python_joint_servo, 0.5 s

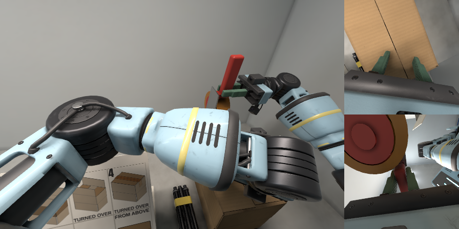R joints 91 34 -39 67 142 -84 106, 580 -164 1184, -15 99 0, -98 -15 -14, 22. L joints 121 -14 -91 94 70 -83 83, 387 -201 1003, 40 -21 -89, -45 -89 0, 56. Torso joints 431. Base. Head 0 34. Camera 189 0 1359, 83 0 -56, 0 -100 0
right.servo_j([1.588, 0.601, -0.675, 1.163, 2.479, -1.459, 1.853])
right.gripper.move(0.022)
left.servo_j([2.111, -0.243, -1.588, 1.644, 1.221, -1.450, 1.456])
left.gripper.move(0.056)
torso.move(0.431)
base.move(0.000, 0.000, 0.000)
head.move(-0.001, 0.599)

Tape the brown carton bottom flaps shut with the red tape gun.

right.servo_j([1.450, 0.732, -0.589, 1.459, 2.498, -1.352, 1.834])
right.gripper.move(0.000)
left.servo_j([2.103, -0.245, -1.597, 1.637, 1.221, -1.445, 1.453])
head.move(-0.002, 0.600)
